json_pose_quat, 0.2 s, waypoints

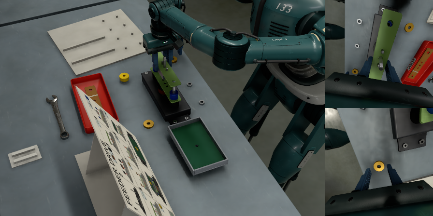R 283 -301 35, -1 0 -100, 100 -8 -1, 46. L 395 -152 128, 0 -1 -100, 100 -8 0, 36. Base. Camera 933 973 1128, -31 -65 -69, -90 44 -2
{"right": {"position": [0.283, -0.301, 0.035], "rotation": [0.004, -0.736, -0.677, 0.003], "gripper": 0.046}, "left": {"position": [0.395, -0.152, 0.128], "rotation": [0.003, 0.733, 0.680, -0.004], "gripper": 0.036}, "base": [0.000, 0.000, 0.000]}

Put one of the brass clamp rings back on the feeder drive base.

{"right": {"rotation": [0.003, -0.741, -0.672, 0.002]}, "left": {"position": [0.396, -0.152, 0.117], "rotation": [0.003, 0.738, 0.675, -0.005], "gripper": 0.026}, "base": [-0.001, 0.000, 0.000]}
